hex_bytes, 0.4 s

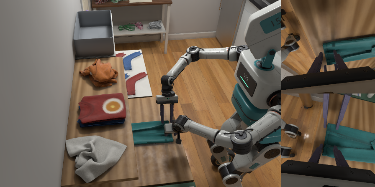R 166 1201 1108, 2 88 -47, -99 -5 -14, 45. L 180 1200 1004, -11 88 46, -99 -6 -14, 44. Base. Camera 2006, 0 66 75, 100 0 0

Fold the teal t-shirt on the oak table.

7A081788E800800800A5888580889E800800800A70800800800
